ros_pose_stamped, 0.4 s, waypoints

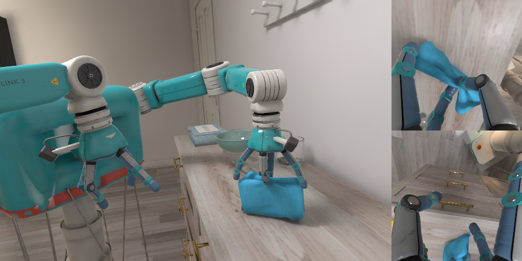R 384 -108 1018, 8 12 -99, -21 97 10, 64, tips 0 -39 123, 95 0 110, 0 39 123, -90 0 114. L 574 159 970, -1 1 -100, 13 -99 -1, 0, tips 0 6 120, 76 0 121, 0 -7 120, -75 0 121. Camera 788 -381 1215, -59 78 -20, 80 59 -9
right_pose: {position: {x: 0.3838, y: -0.1082, z: 1.0182}, orientation: {x: -0.101, y: 0.992, z: 0.058, w: 0.049}}
right_gripper: {position: 0.0644}
right_thumb: {thumb_x: 0.0000, thumb_y: -0.0389, thumb_z: 0.1234}
right_index: {index_x: 0.0949, index_y: 0.0000, index_z: 0.1098}
right_middle: {middle_x: 0.0000, middle_y: 0.0389, middle_z: 0.1234}
right_ring: {ring_x: -0.0902, ring_y: 0.0000, ring_z: 0.1137}
left_pose: {position: {x: 0.5736, y: 0.1586, z: 0.9698}, orientation: {x: -0.998, y: -0.066, z: 0.006, w: 0.005}}
left_gripper: {position: 0.0000}
left_thumb: {thumb_x: 0.0000, thumb_y: 0.0065, thumb_z: 0.1204}
left_index: {index_x: 0.0756, index_y: 0.0000, index_z: 0.1214}
left_middle: {middle_x: 0.0000, middle_y: -0.0067, middle_z: 0.1203}
left_ring: {ring_x: -0.0752, ring_y: 0.0000, ring_z: 0.1215}

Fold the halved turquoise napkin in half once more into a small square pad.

right_pose: {position: {x: 0.3840, y: -0.1081, z: 1.0180}, orientation: {x: -0.101, y: 0.992, z: 0.058, w: 0.049}}
right_gripper: {position: 0.0651}
right_thumb: {thumb_x: 0.0000, thumb_y: -0.0390, thumb_z: 0.1233}
right_index: {index_x: 0.0966, index_y: 0.0000, index_z: 0.1082}
right_middle: {middle_x: 0.0000, middle_y: 0.0397, middle_z: 0.1233}
right_ring: {ring_x: -0.0942, ring_y: 0.0000, ring_z: 0.1101}
left_pose: {position: {x: 0.5774, y: 0.1303, z: 0.9378}, orientation: {x: -0.998, y: -0.067, z: 0.002, w: 0.006}}
left_thumb: {thumb_x: 0.0000, thumb_y: -0.0011, thumb_z: 0.1160}
left_index: {index_x: 0.0753, index_y: 0.0000, index_z: 0.1216}
left_middle: {middle_x: 0.0000, middle_y: 0.0072, middle_z: 0.1113}
left_ring: {ring_x: -0.0749, ring_y: 0.0000, ring_z: 0.1216}
